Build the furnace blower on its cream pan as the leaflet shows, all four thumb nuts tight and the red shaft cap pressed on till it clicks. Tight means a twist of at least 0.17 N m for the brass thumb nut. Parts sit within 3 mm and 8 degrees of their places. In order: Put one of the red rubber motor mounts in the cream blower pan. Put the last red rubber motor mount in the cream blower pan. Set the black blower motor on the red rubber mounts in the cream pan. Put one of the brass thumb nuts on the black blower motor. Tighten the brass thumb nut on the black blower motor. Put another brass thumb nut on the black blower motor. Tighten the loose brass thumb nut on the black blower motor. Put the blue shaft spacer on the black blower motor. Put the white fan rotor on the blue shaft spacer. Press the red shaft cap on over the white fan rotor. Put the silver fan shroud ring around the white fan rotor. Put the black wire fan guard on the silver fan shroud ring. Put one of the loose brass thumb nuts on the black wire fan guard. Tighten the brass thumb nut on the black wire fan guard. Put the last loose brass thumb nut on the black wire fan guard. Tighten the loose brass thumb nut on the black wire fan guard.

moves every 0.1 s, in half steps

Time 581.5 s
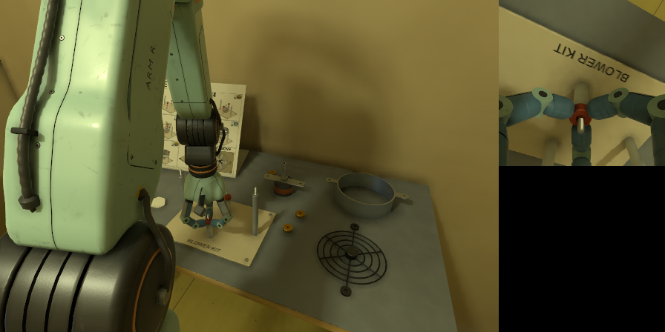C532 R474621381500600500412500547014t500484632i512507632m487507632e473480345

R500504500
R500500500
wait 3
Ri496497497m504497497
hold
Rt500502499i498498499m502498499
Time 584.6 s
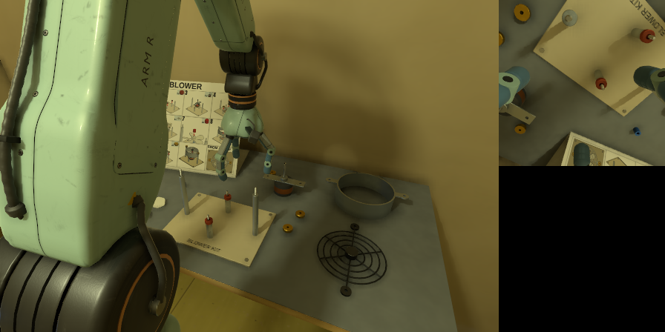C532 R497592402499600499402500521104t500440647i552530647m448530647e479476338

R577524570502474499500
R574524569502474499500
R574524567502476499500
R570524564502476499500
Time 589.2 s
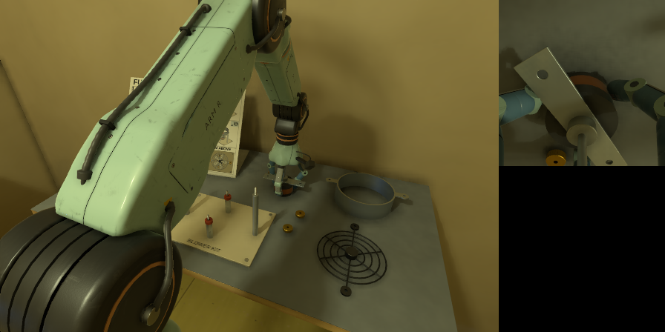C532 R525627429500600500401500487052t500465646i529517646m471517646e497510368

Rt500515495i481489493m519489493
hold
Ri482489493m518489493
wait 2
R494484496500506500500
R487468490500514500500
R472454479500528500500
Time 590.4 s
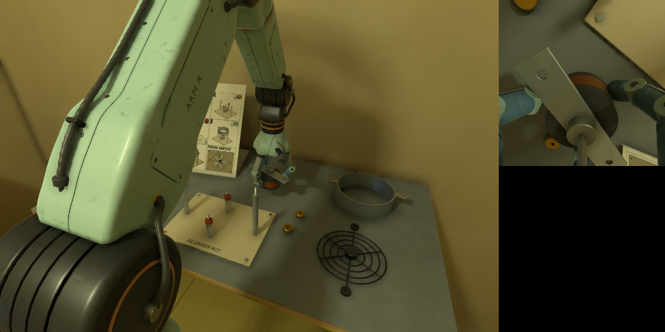C532 R512613418500600501405500532052t500466646i529517646m471517646e489493357

R429452445498570501500
R427456444498572501500
R428458443498572501500
R426458442498572501500
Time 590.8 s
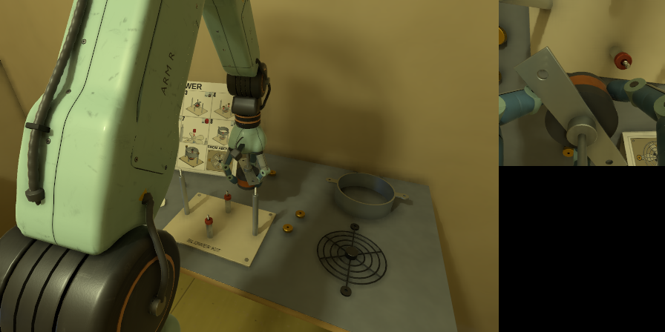C532 R496604406501600501435500576052t500466646i529517646m471517646e480481346

R426464442498572501500
R432492446498568501500
R439522452498562501500
R461550469498538501500
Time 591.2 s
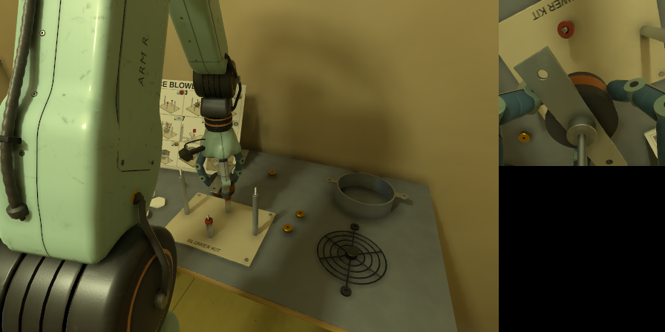C532 R481603394501600500481500598052t500466646i529517646m471517646e474475337

R484566487501516502500
R497560499501504502500
R502542499
R500518500
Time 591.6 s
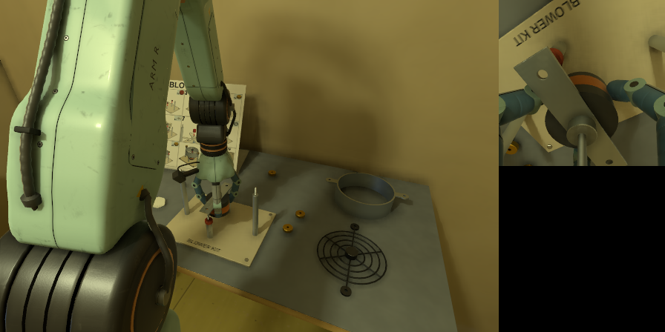C532 R479616393500600500488500599052t500466646i529517646m471517646e475481346

hold
R500496500
hold
hold
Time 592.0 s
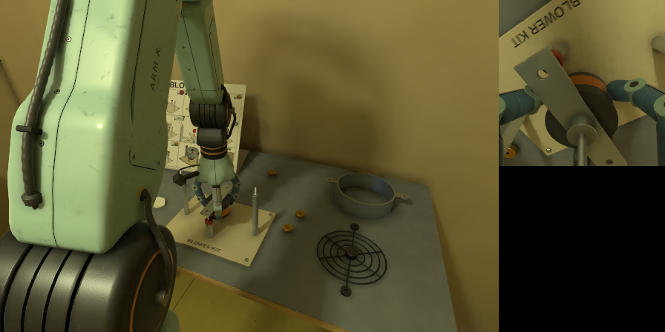C532 R479617393500600500488500599052t500466646i529517646m471517646e475481346

R500500500
R501502502
R503502501
R502504499
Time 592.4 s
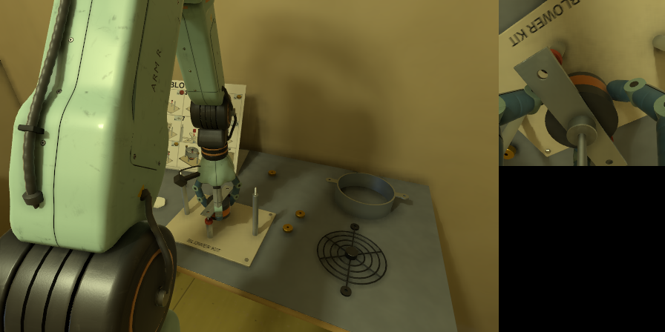C532 R480618393500600500488500599052t500466646i529517646m471517646e475482347

R499504498
R499502498
R500502500
R500504500
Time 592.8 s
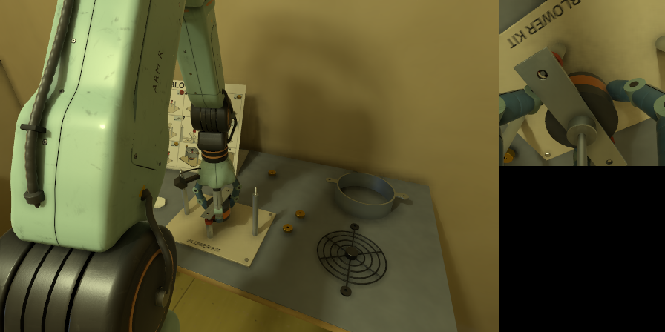C532 R480619393500600500488500599052t500466646i529517646m471517646e475482348

R500504500
R500506500
R500508500
R500506500
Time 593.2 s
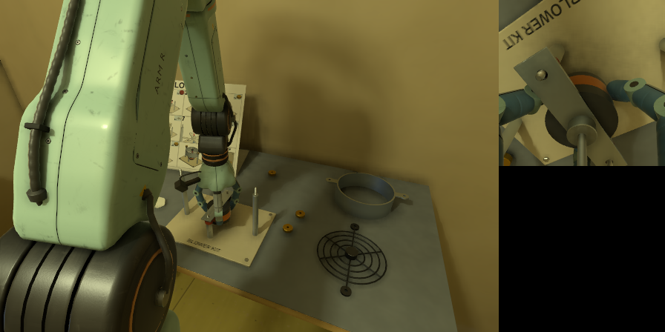C532 R480622393500600500488500599052t500466646i529517646m471517646e475483350

R500504500
R500502500
R500500500
R500500500
R499502498
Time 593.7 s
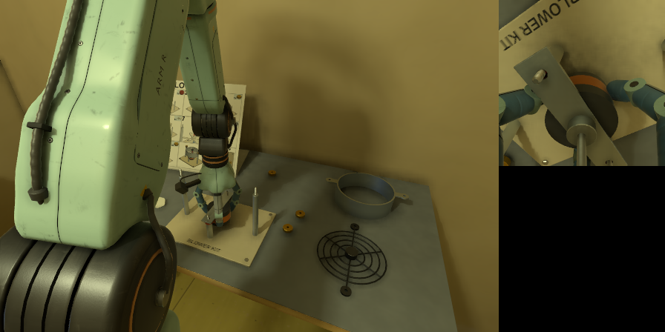C532 R480623393500600500488500599052t500466646i529517646m471517646e476484351

R499502498
hold
hold
R500496500
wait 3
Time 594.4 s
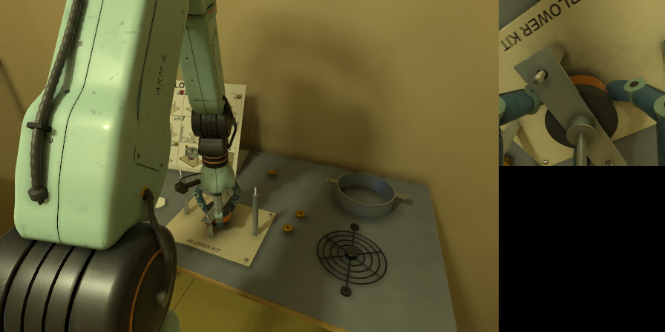C532 R480623393500600500488500599052t500466646i529517646m471517646e476484351

R500500500t500509497i489494496m511493496
Rt500501500i498499500m502499500
R500500500t500498500i501501500m499501500
Rt500496500i503502500m497502500
Rt500493500i507504500m493504500
Rt500481500i518510500m482510500
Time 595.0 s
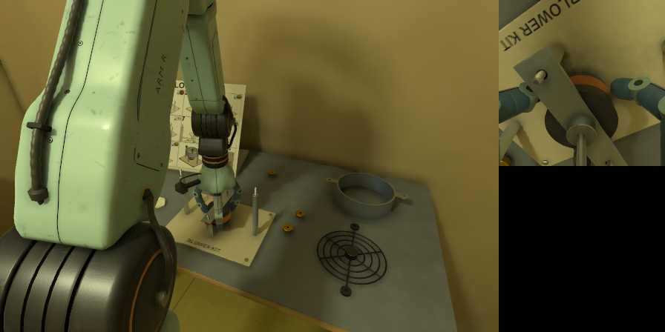C532 R480623393500600500488500599065t500459647i535520647m465520647e476484351

Rt500481500i518510500m482510500
Rm487507500
hold
Ri502501500
hold
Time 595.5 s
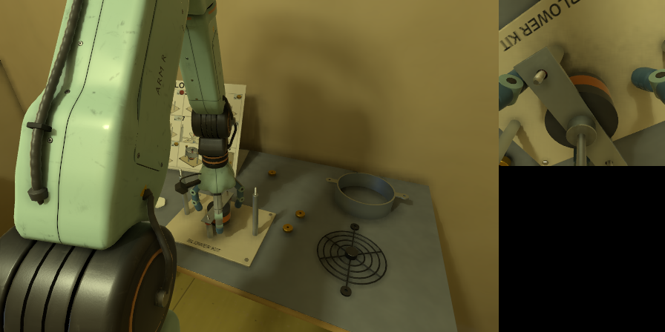C532 R480623393500600500488500599100t500442647i550529647m450529647e476484351

hold
R500494500
R500478500
R500456500498500501500
R500434500
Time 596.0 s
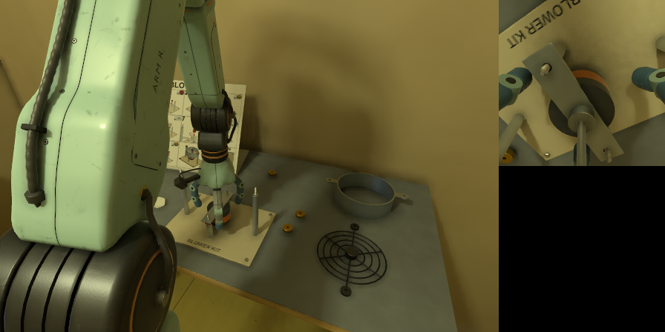C532 R480618393500600500488500599100t500442647i551529647m450529647e475482347

R500418500
R500414500
R500416500
R498426501
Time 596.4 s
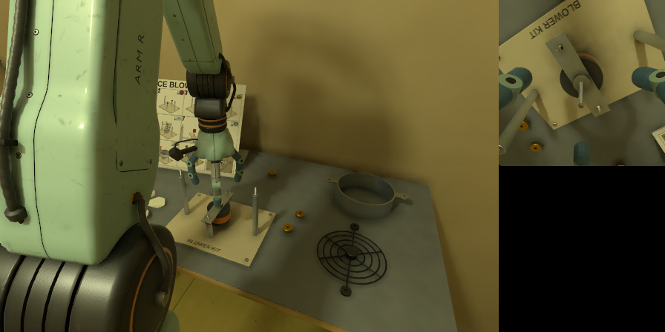C532 R480599393500600500488500599100t500442647i551529647m450529647e473473334

R498448501
R501476502
R503494501
hold
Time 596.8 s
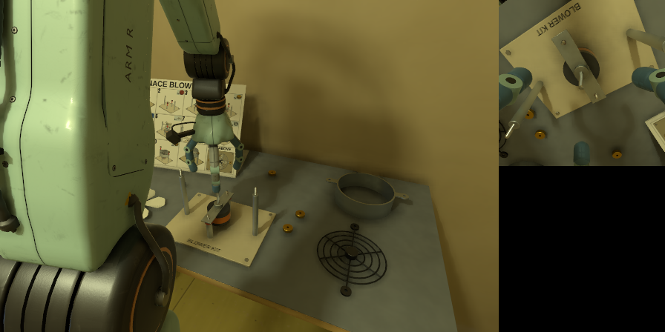C532 R480592393500600500488500599100t500442647i551529647m450529647e472471329

R500500500
Rt500499500
Rt500494501i505503501m495503501
Rt500486502i512507501m488507501
Rt500482501i517510500m483510500
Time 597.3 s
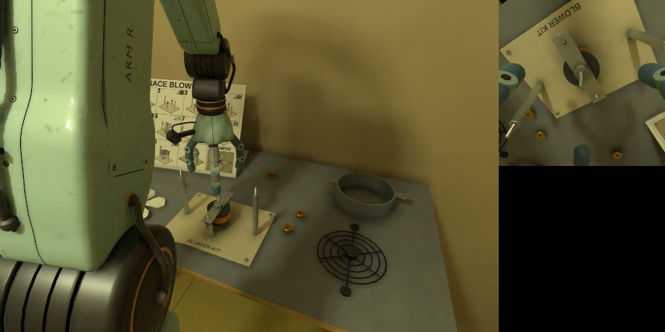C532 R480592393500600500488500599119t500432648i559534648m442533648e472471329

Rt500484499i515509499m484509499
Rt500490499
Rt500495499
hold
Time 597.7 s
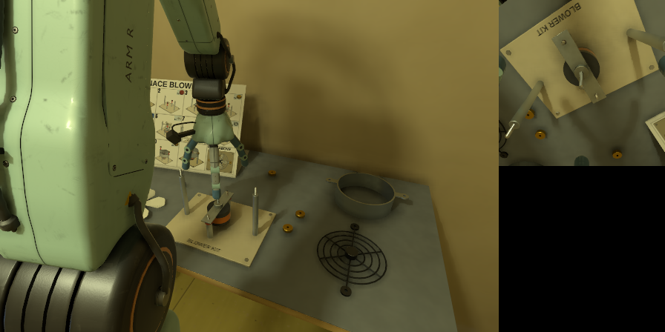C532 R480592393500600500488500599142t500418647i571541647m429541647e472471329

hold
R521490498500486500500t500509500i492495500m509495500
R543482495500470500500t500512500i490494500m511494500
R567482489500454500500t500511499i490494499
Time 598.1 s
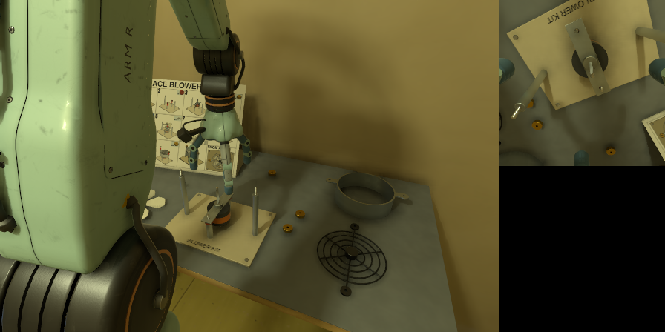C532 R486590392500600500472500596128t500428647i562536647m438536647e473471328

R588486487500440500500t500508499i491495499m509495499
R600490486502432499500t500506500i490494500m509495500
R606494484502428499500t500505500i489494500m510494500
R603502483500430500500t500505500i489494500m510494500
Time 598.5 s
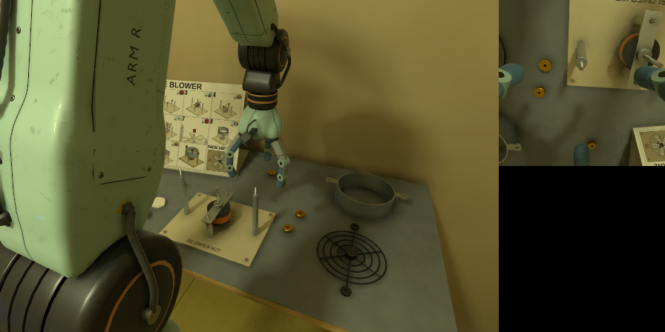C532 R508588389499600500429499570105t500436647i550529647m448530647e478471327

R602516485499430498500t500507500i489494500m510494500
R582548489501444497500t500508500i489494500m510494500
R553578493501464497500t500509500i489494496m510494498
R528598495501480497500t500509500i490494492m510494494
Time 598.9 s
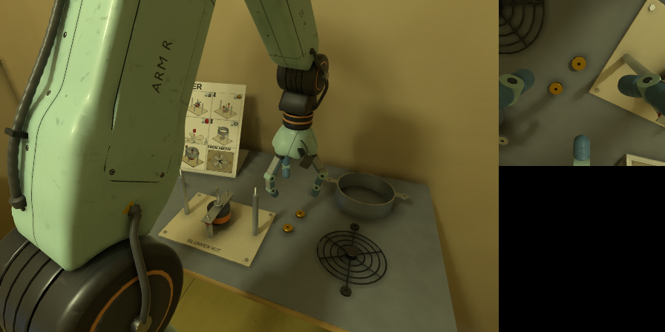C532 R524600387500600500408499540079t500446647i537522644m461522646e488476334

R507606497t500509500i488493487m510494490
R499602498t500508500i490494490m511494488
R497596499t500512493i495497494m510495491
R497578499t500512490i497498498m504498495
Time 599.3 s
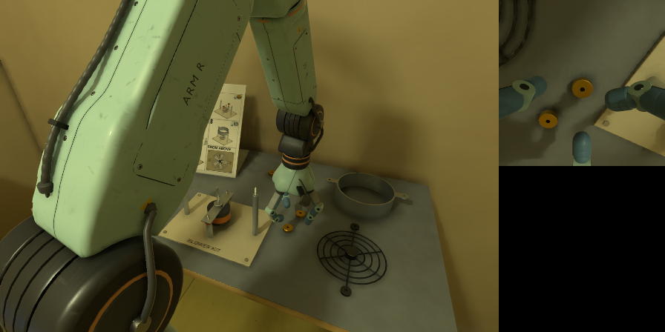C532 R524622386500600500408500539052t500459643i526515633m474515633e496486345

R499554498t500512488i498498499m503499499
R499530498t500511493i499499500m501499500
Rt500508499i492496496m508495496
Rt500496504i499500500m501499500
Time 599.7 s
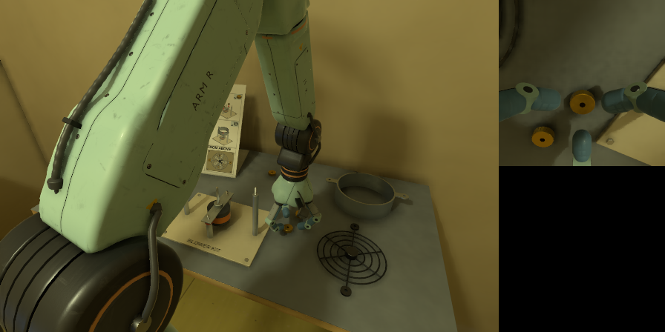C532 R524627386500600501408500539036t500471635i522513631m478512631e498490349

Rt500498499
Rt500501496
hold
R499504503t500503498
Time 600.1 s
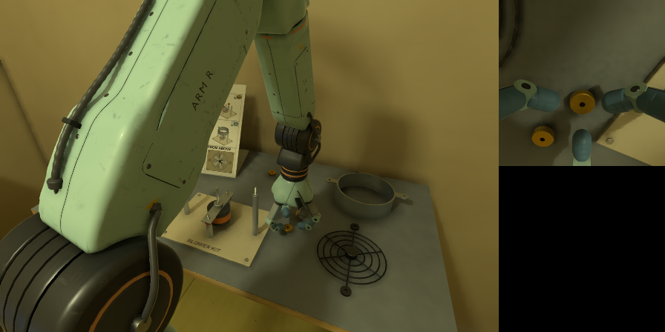C532 R524627386500600501408500539040t500471633i524514633m476514633e498490349

R499508503498500501500
R499510503t500501500
R499512503
R499512503
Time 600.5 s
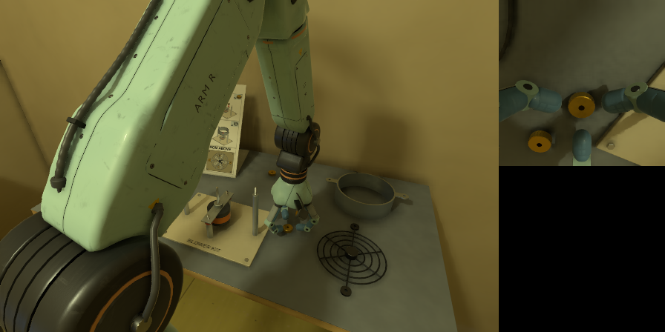C532 R523630387500600500408500539039t500472633i524514633m476514633e499492351

R501510502
R501508502
R500510500
R500510500
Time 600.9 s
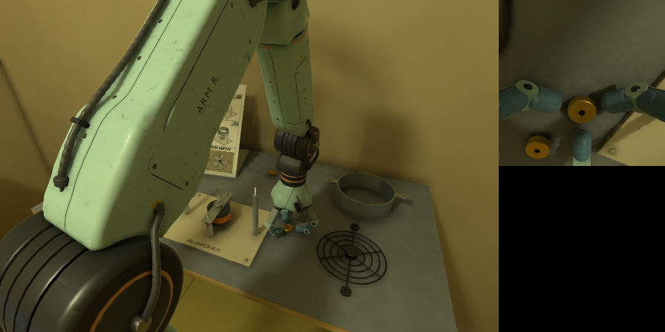C532 R524632387500600500408500539039t500472633i524514633m476514633e500493352

R500510500
R500508500
R500506500
R500504500
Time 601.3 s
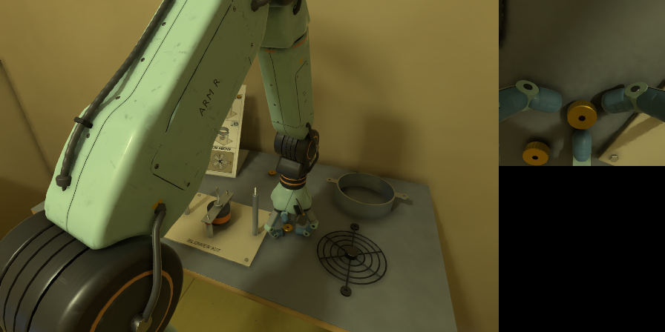C532 R524633387500600500408500539039t500472633i524514633m476514633e500495353

R500504500
R500504500
R500504500
R500506500
R500500500
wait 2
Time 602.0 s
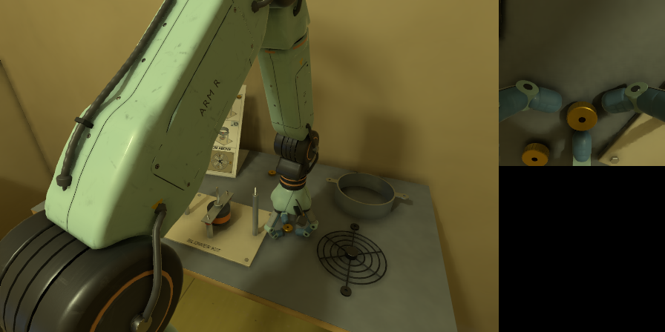C532 R524634387500600500408500539039t500472633i524514633m476514632e500495353

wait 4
R500498500
hold
hold
hold
Rt500512500i490494500m510494500
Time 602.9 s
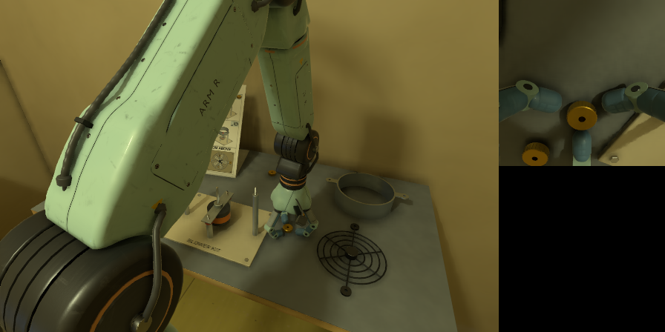C532 R524633387500600500408500539039t500472633i524514633m476514633e500495353

Rt500502499i497498499m503499499
Rt500503500i497498500m503498500
Rt500502500i496497500m505497500
Rt500503500i496498500m504498500
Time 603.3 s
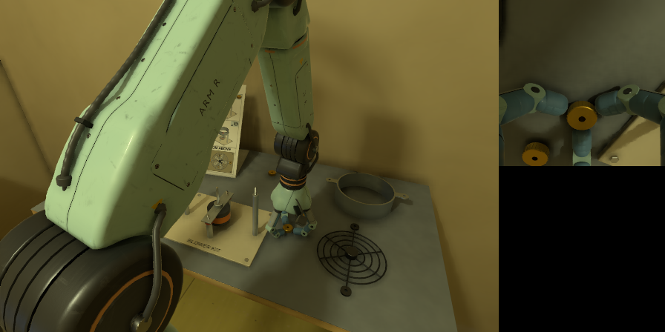C532 R524633387500600500408500539025t500479633i518510633m483510633e500495353

Rt500504500i496498500m504497500
Rt500504500i499500500m501500500
Rt500500499i498499498m503499498
Rt500502498i494496496m506497496
Rt500504496i490494494m509494494
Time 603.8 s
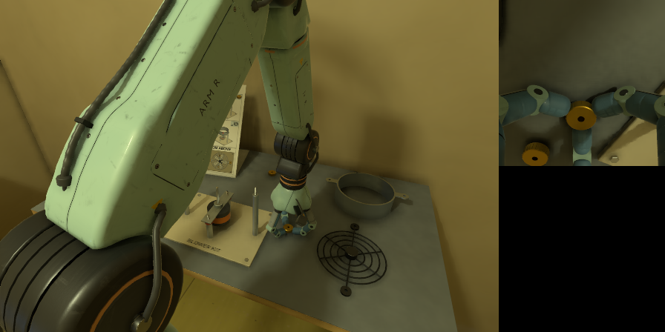C532 R524633387500600500408500539021t500480632i516509632m485509632e500495353

Rt500506496m509495494
Ri492496495
Rm508496495
Rt500505497
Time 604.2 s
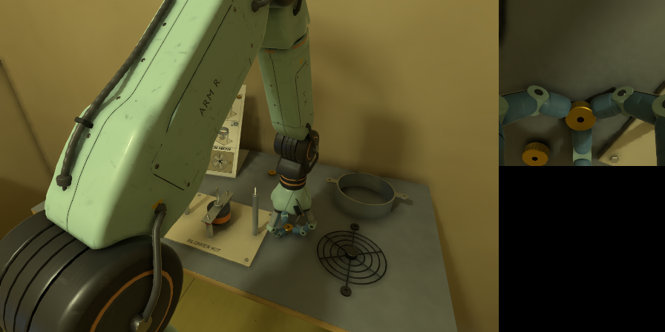C532 R524634387500600500408500539020t500481631i515508632m485509632e500495353

hold
R500490500
R500472500
R500448500
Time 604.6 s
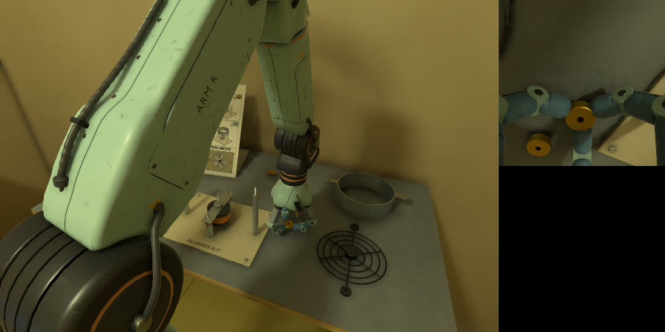C532 R524629387500600500408500539020t500481631i515508632m485509632e499493352

R500424500
R498406501
R496398502
R487398505
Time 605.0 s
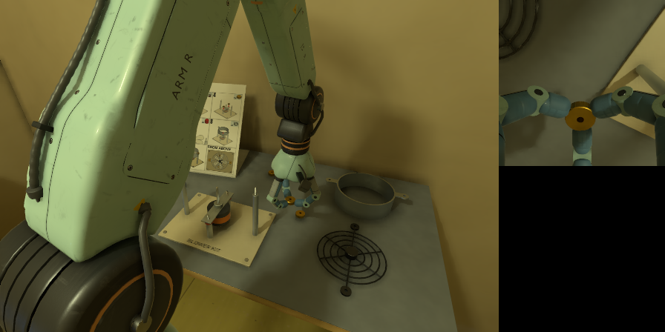C532 R523608387500600500408500539020t500481631i515508632m485509632e492482341

R475400513
R453416522m507494495
R431440531
R412468539
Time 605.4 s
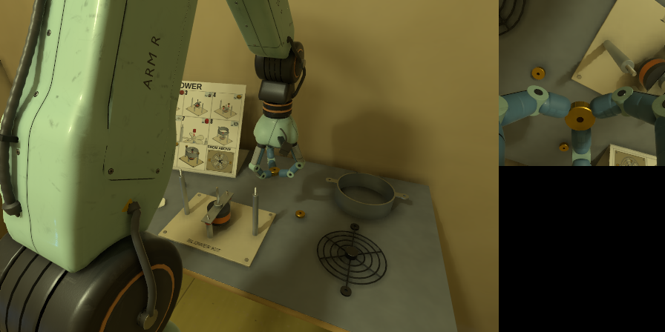C532 R511592393501600500408501539020t500480631i515508632m485508632e483475333

R405494542
R407520541
R412542539
R427560533
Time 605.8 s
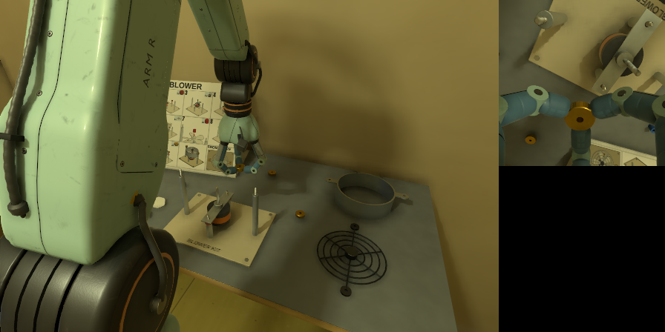C532 R491598401501600500408501539020t500480632i515508632m485508632e477476338

R445574525
R469574513
R485560506
R494536502
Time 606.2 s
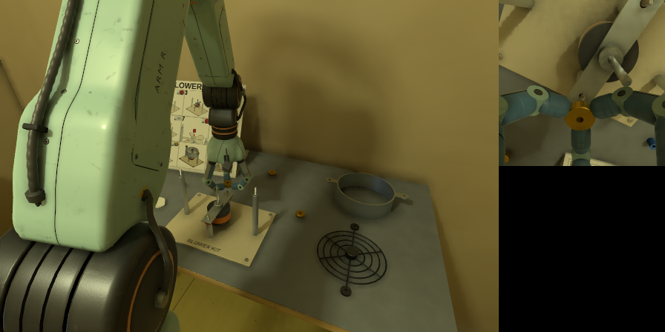C532 R485612404500600500408500539020t500480632i515508632m485508632e476483348

R500516500
R501504497500502500500
hold
R500500500
R498502501
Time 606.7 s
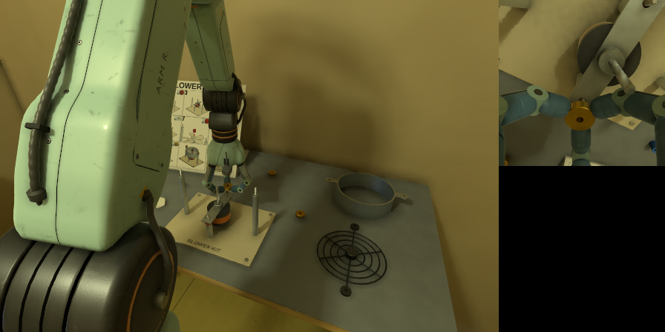C532 R485613404500600500408500540020t500480632i515508632m485508632e477484350

R496504502500498500500
R496506502
R498506501
R500504500
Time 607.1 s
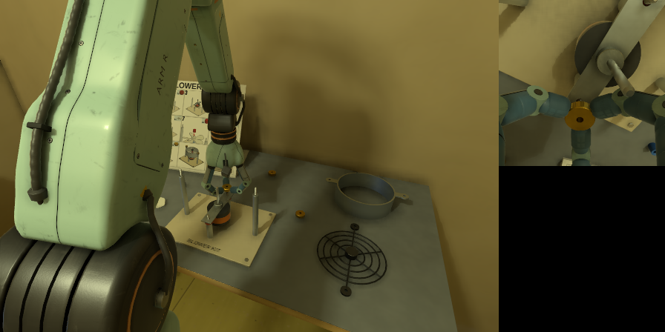C532 R484614404500600500408500539020t500480632i515508632m485508632e476484351

R502504499
R502506499
R500506500
R500506500
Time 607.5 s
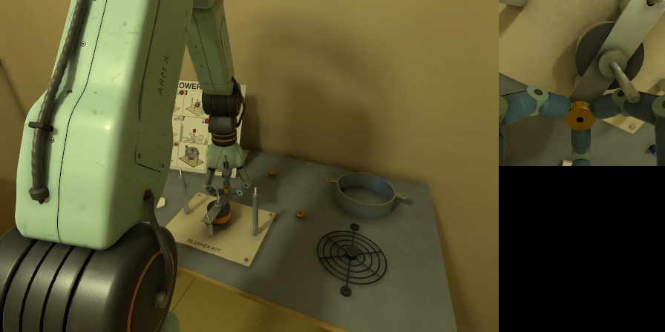C532 R484615404500600500408500539020t500480632i515508631m485508632e477485351

R500506500
R500506500
R500504500
R500504500
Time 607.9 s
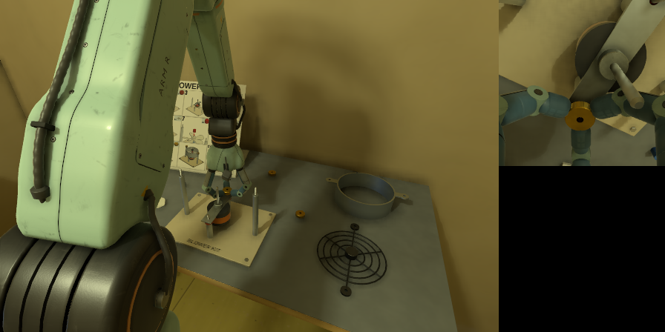C532 R484617404500600500408500539020t500480631i515508631m485508632e477485352

R500504500
R500504500
R500506500
R500500500i494495496
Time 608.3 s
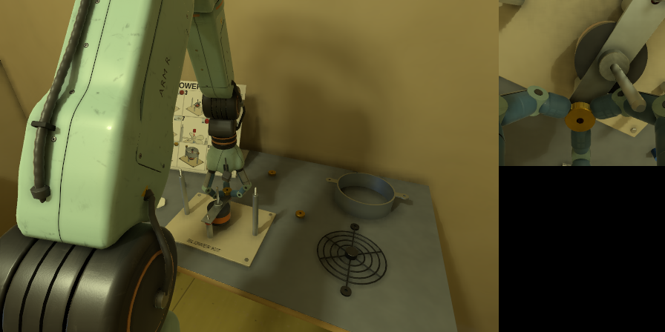C532 R484617404500600500408500539020t500481631i515508631m485508631e477486352

hold
hold
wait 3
R502500499500524500500
R502500499500550500500
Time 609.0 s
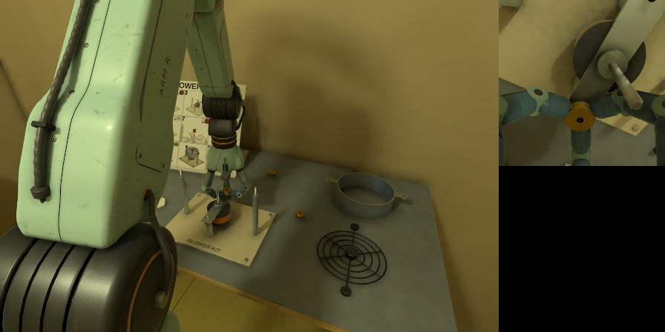C532 R484617404500600500411500546020t500481631i515507631m485508631e477486352

R500500500500568500500
R502500499499580498500
R502500499499586498500i492497496m507495496
R502500499500584500500
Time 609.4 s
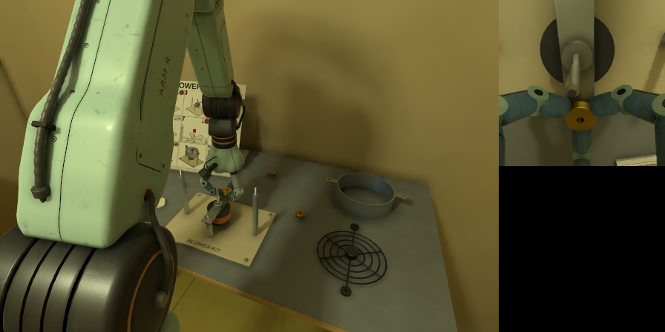C532 R484617404501600500450501587020t500481631i516507631m485508631e477486352

R502500499500574500500
R502500499500558500500
R502500499500534500500
hold
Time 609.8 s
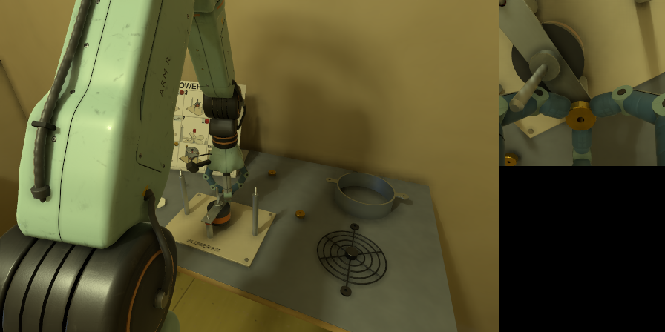C532 R485617404500600500491500600020t500481631i516507632m486508632e477486352

hold
Rt500504498i493498497m505496497
Rt500501499i498499499m502498499
R500502500t500499500i501500500m499500500
R500500500500494500500t500497500i503501500m497501500
R500498500500470500500t500495500i504503500m496502500
